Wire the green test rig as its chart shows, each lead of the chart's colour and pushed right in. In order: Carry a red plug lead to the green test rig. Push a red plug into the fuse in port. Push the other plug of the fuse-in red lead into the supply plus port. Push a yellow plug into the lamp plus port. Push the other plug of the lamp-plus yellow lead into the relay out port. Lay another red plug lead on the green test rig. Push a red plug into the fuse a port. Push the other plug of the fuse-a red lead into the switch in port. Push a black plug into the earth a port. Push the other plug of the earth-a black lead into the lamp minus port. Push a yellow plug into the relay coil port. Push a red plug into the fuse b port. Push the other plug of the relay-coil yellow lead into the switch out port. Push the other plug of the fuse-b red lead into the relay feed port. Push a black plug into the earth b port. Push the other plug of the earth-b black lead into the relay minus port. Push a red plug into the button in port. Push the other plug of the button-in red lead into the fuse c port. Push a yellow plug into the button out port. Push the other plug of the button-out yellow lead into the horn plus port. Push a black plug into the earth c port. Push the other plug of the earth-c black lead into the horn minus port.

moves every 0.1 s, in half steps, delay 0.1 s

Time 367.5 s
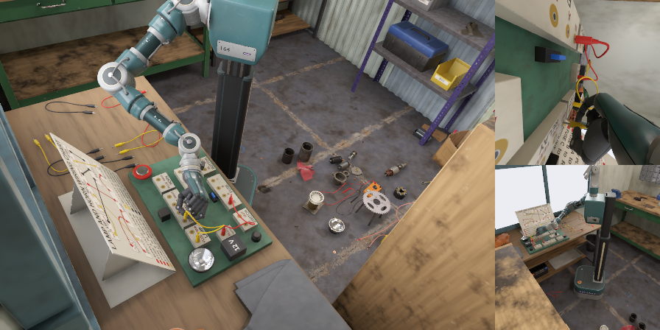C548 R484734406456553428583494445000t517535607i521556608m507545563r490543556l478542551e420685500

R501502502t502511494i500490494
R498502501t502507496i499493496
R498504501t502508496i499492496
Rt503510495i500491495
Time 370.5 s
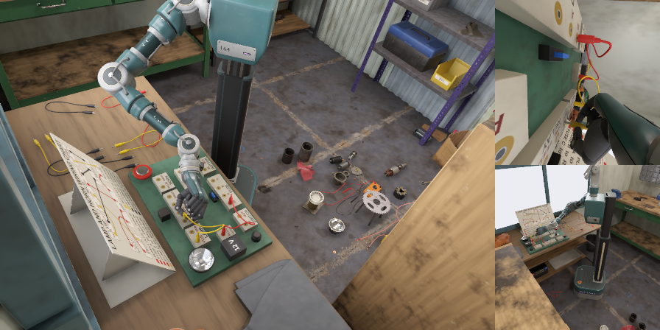C548 R483735406456553428583494445000t516535606i519555607m507545563r490543556l478542551e420686500

hold
hold
hold
hold
R501512504
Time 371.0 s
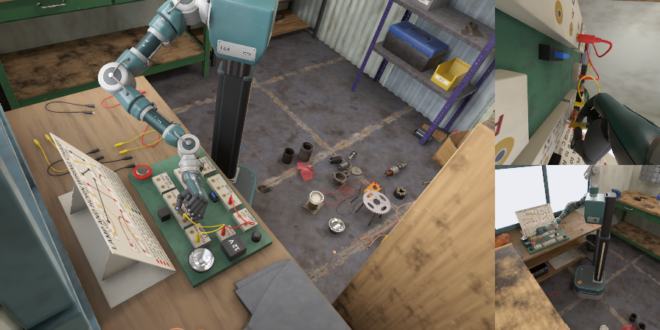C548 R483735406456553428583494445000t515536606i519555607m507545563r490543556l478542551e420686500

R501514504
hold
hold
hold
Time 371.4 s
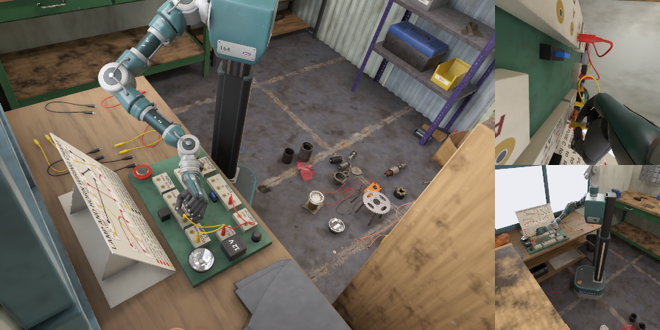C548 R483735406456553428583493445000t515536606i519556607m507545563r490543556l478542551e420686500

Rt507516491
hold
hold
hold
R501514504
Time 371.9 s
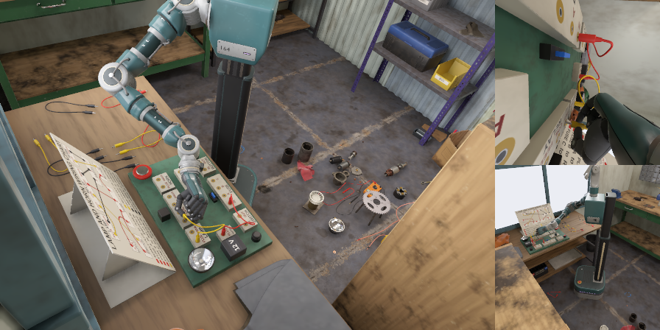C548 R483735405456553428583493445000t515536606i519556607m507545563r490543556l478542551e420686500

hold
hold
hold
hold
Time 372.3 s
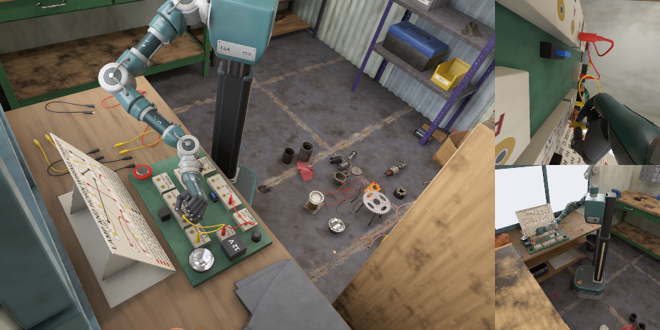C548 R483735405456553428583493444000t515536606i519556607m507545563r490543556l478542551e420686500

hold
R504516505
R503518503t508516491
hold
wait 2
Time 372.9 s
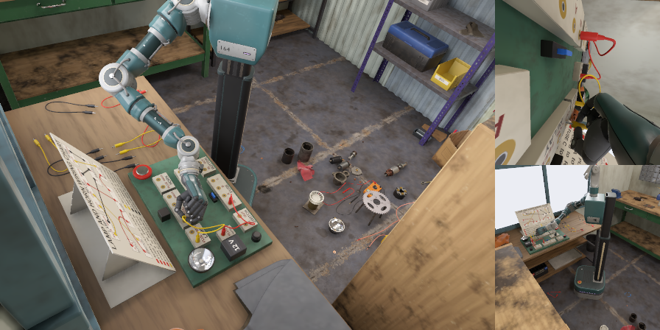C548 R483736405456553428583493444000t515536606i519556608m507545563r490543556l478542551e421686500

hold
hold
R503516508
R503518508
hold
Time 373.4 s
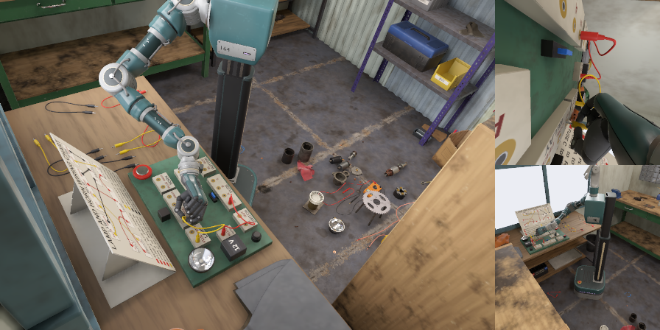C548 R483736405456553428583493445000t515536605i519556608m507545563r490543556l478542551e421686500

R504516507
hold
hold
hold
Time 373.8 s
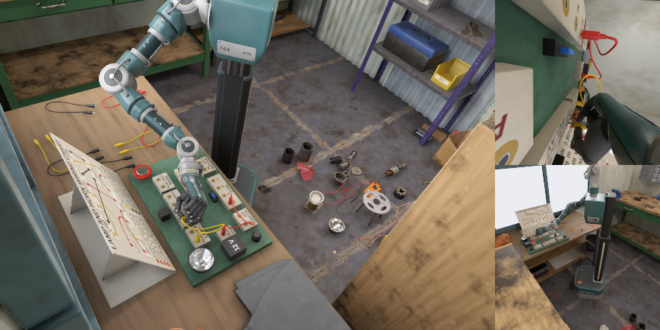C548 R482736404456553428583493444000t515536605i519556608m507545563r490543556l478542551e421686500

hold
R504516507
R503518508t509516492
hold
hold
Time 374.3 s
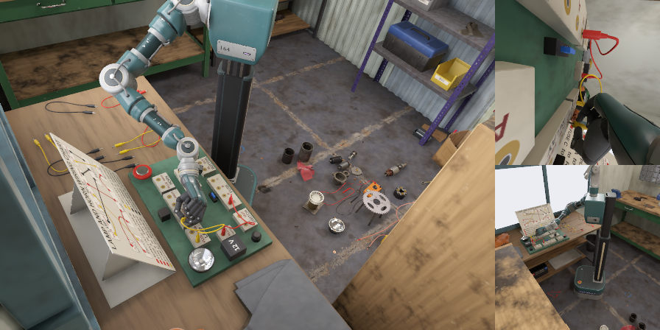C548 R482737404456553428583493444000t515536605i519556608m507545563r490543556l478542551e421686500

hold
hold
hold
R507516508
R507520508
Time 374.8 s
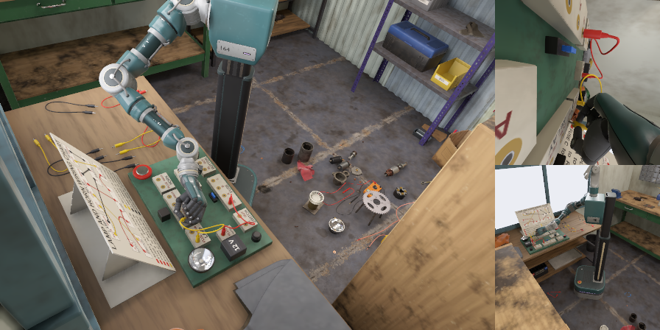C548 R482737404456553428583493444000t516536605i519556608m507545563r490543556l478542551e421687500

hold
hold
Rt506515493i504485489
hold
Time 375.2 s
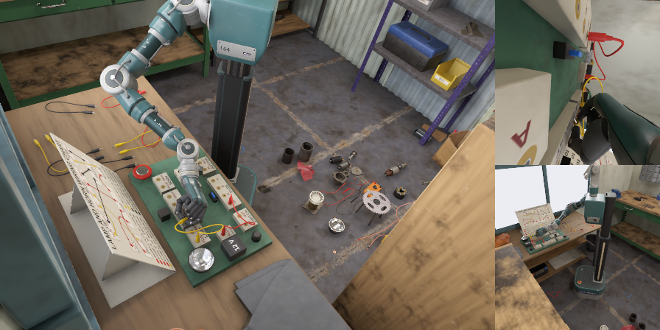C548 R483739405456553428583494445000t521536606i519556608m507545563r490543556l478542551e422687500

hold
hold
hold
R503506501t502515493
R501508502
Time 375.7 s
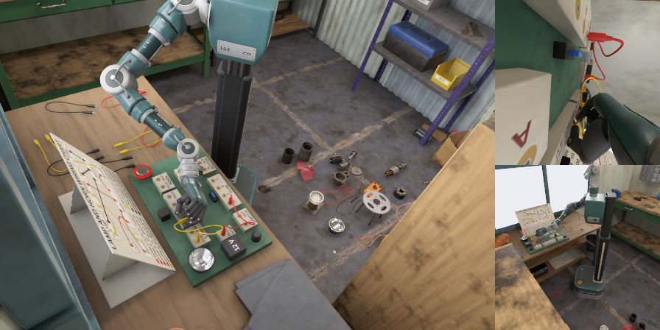C548 R483739405456553428583494445000t522535606i519556608m507545563r490543556l478542551e422687500

hold
R501508502
hold
hold
Rt501515493i504485489
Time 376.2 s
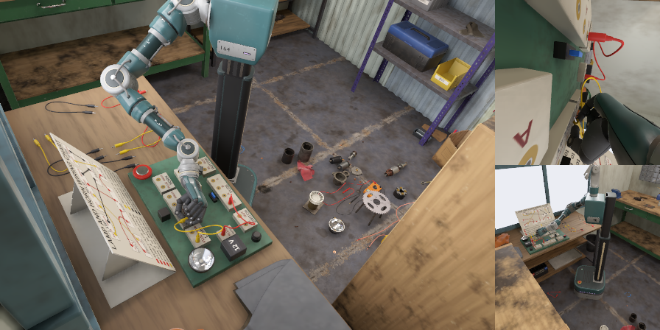C548 R483739405456553428583494445000t521536606i519556608m507545563r490543556l478542551e422688501

hold
hold
R501510502
hold
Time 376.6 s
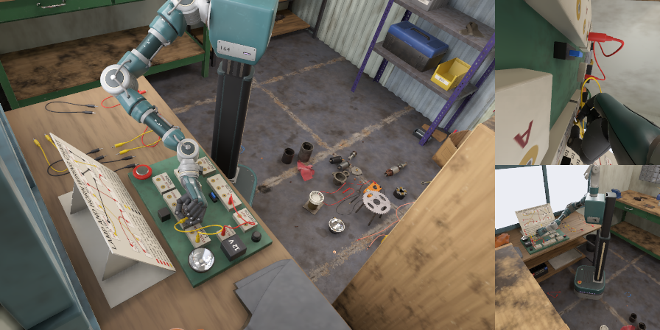C548 R483739405456553428583494445000t521536606i519556608m507545563r490543556l478542551e422688501

R501510502
hold
hold
Rt501515494i504484489
hold
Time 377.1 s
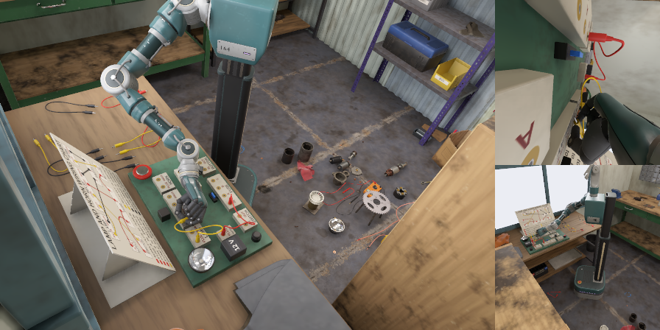C548 R483739405456553428583493445000t521536606i519556608m507545563r490543556l478542551e422688501

hold
R501508502t501513494i504485489
R501504502t501512495i503486490
R501500502t501511496i503487491
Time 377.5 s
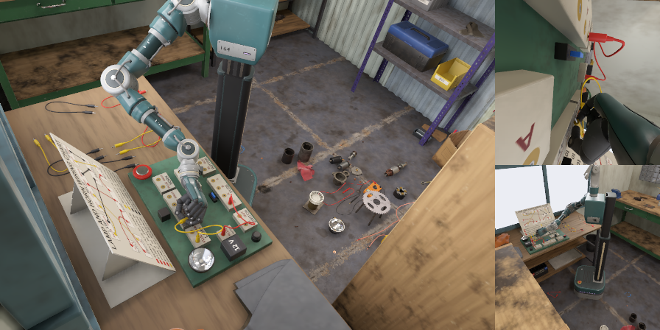C548 R483739405456553428583494445000t520535606i519556608m507545563r490543556l478542551e422688501

R501498502
R501496502t500510496
R503494501i503488491
R500492500t499508497i502489493
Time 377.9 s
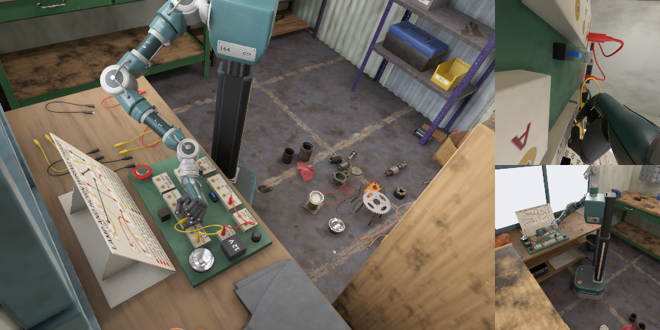C548 R483739405456553428583494445000t520535606i519556608m507545563r490543556l478542551e422688501

R500490500t499505498i502493495
R500490500t499504499i500494496
R503490501t500505498
hold
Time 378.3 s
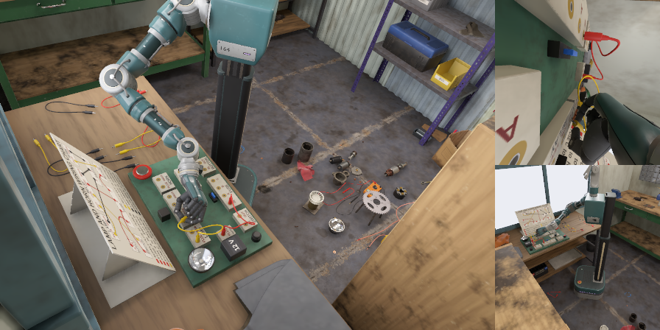C548 R483737405456553428583494445002t519534607i520556608m507545563r490543556l478542551e421687500

hold
hold
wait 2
R503490501
R503480501
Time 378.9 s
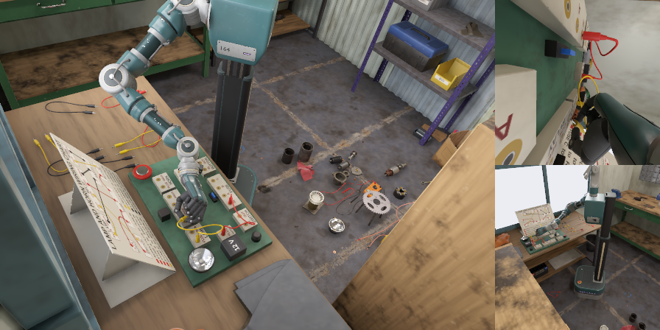C548 R483737405456553428583494445002t519534607i519556607m507545563r490543556l478542551e421687500

R503466501
R503460501500498500500
R504468505504492501500e482468491
R503480509508486499500
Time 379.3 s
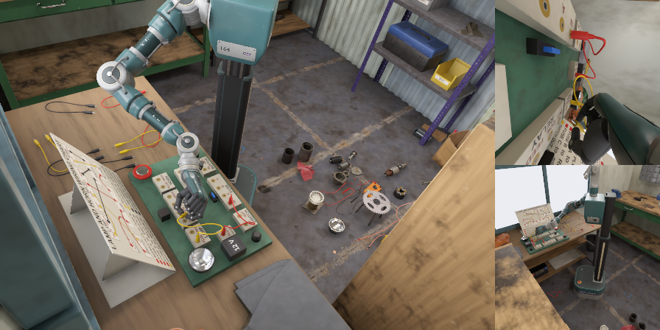C548 R483731405456553427583494445002t519534607i519556607m507545563r490543556l478542551e419684500

R505490521510478499500
R510494535512474498500
R514496546515472499500
R517494551515472499500t500507497
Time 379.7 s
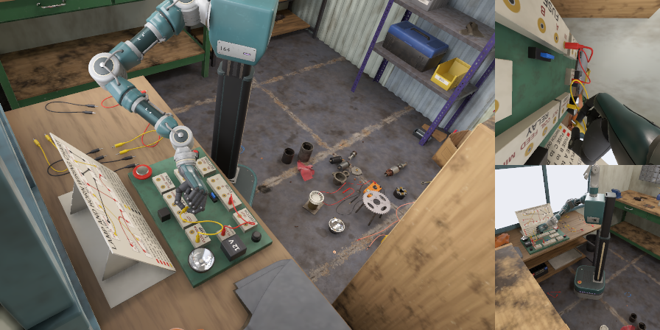C548 R484729410468559426591497459002t519534607i519556607m507545563r490543556l478542551e412675500

R519494555515472499500t500509496i501493496
R517496557515472499500t500510495i501492495
R514498552515472499500i501491495
R510500547516472499500t501511495i502490494
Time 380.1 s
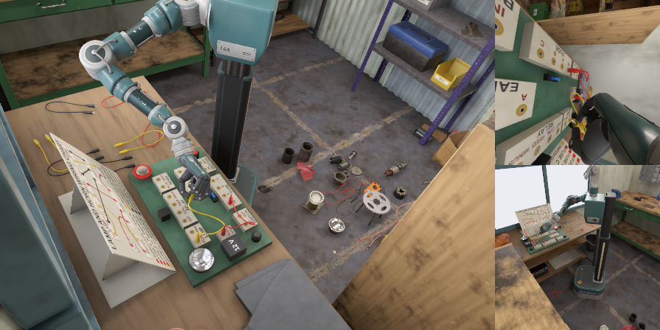C548 R488728421484567427598500478001t518534607i519556608m507545563r490543556l478542551e407665502

R505500540519474500500t501512495i502489494
R505500539522476501500
R502500535522478501500i499489493
R500502536522478503500
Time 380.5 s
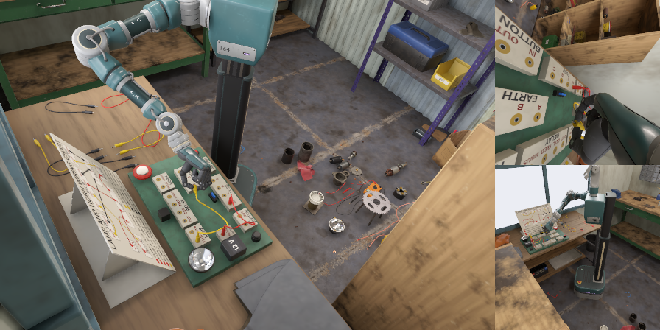C548 R489728429495574433600501494000t517535607i523556608m507545563r490543556l478542551e405654499

R497506535522476503500
R494506532520478504500
R492508526518482502500
R495506523516484503500e548436469
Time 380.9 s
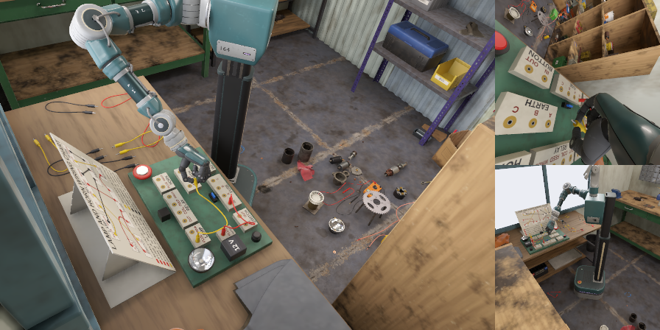C548 R489730436504583444599502510000t517535607i520556608m507545563r490543556l478542551e411634491

R496508520513486502500t503509495i501491494e533464480
R494510525516484503500t502508496i500492495e519484487
R491514530520480504500t502505498i500495497e510496492
R489516529520478504500t501505498
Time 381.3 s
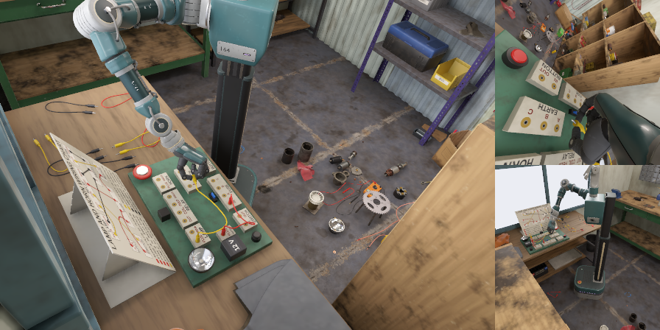C548 R487732442509589456597501523000t518535607i519556608m507545563r490543556l478542551e418625487

R488522527518480504500e508512491
R491522522511486502500
R491532522e485536505
R493530517
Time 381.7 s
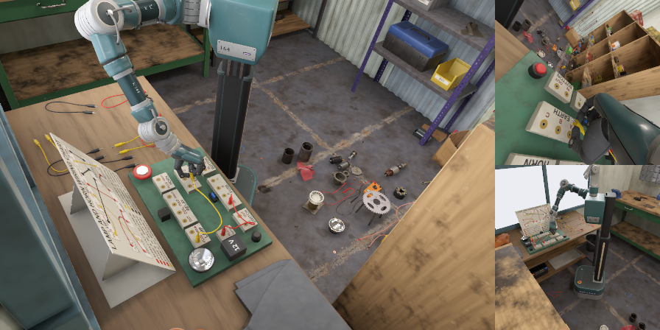C548 R485736447512593466594500535001t519535607i519556608m507545563r490543556l478542551e419627486

R495524510
R499510504500500500500
hold
hold
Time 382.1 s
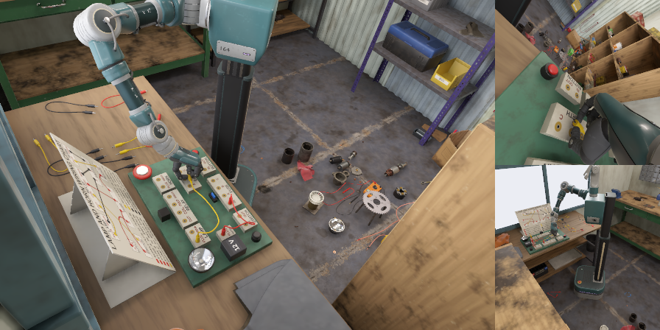C548 R484741449512594467594500535001t519535607i519556608m507545563r490543556l478542551e417632487

Rt500503498i500496498
Rt500501500i500499500
Rt500499500i500501500
Rt500499500i500502500
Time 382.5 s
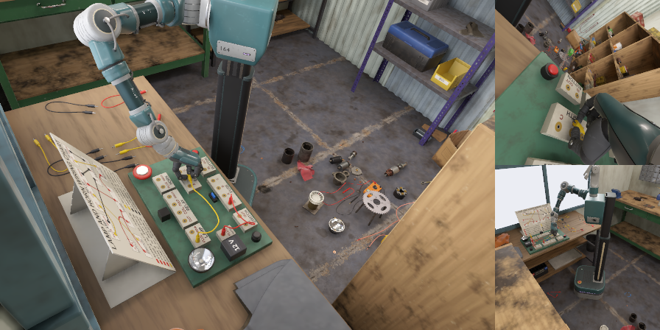C548 R484741449513594467594500535002t519534607i519557608m507545563r490543556l478542551e417632487

R503500501t500498500i500502499
Rt500497500i500502500
Rt500495501i500504500
Rt500497500m500500501
